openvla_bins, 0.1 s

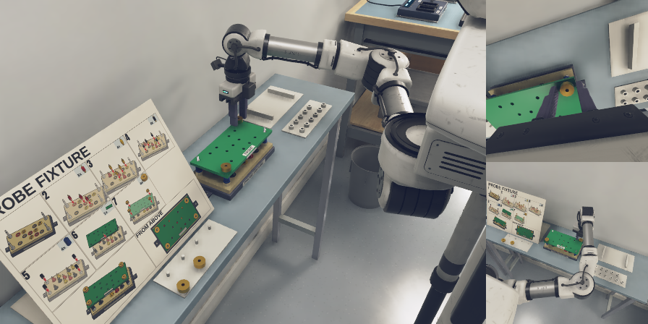R -13 -124 1170, 1 79 61, 55 -52 66, 35. Base. Camera 710, -1 -79 -61

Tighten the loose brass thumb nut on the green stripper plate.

128 128 128 128 126 127 82 128 128 128
